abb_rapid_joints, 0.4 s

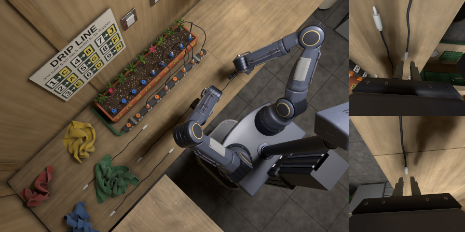R joints 19 32 29 123 -73 70 -29, 372 -297 52, 0 -50 -87, 100 1 0, 19. L joints -2 49 36 114 -65 84 -10, 370 136 51, 0 50 -87, -100 0 0, 18. Torso joints 505. Base. Camera 275 393 1307, 14 -15 -98, -72 -69 0
T_ROB_R: MoveAbsJ [19.3,31.7,28.8,123.0,-73.3,70.0,-28.9], vmax, fine, tool0;
T_ROB_R: g_MoveTo 18.6;
T_ROB_L: MoveAbsJ [-1.6,48.7,35.9,113.7,-64.5,83.6,-9.8], vmax, fine, tool0;
T_ROB_L: g_MoveTo 17.6;
Set_torso [505.5];
Set_base [0.0,0.0,0.0];

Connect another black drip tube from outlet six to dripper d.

T_ROB_R: MoveAbsJ [19.4,33.2,28.6,123.2,-74.7,69.7,-27.4], vmax, fine, tool0;
T_ROB_L: MoveAbsJ [-1.4,49.8,35.0,113.8,-65.7,82.6,-9.3], vmax, fine, tool0;
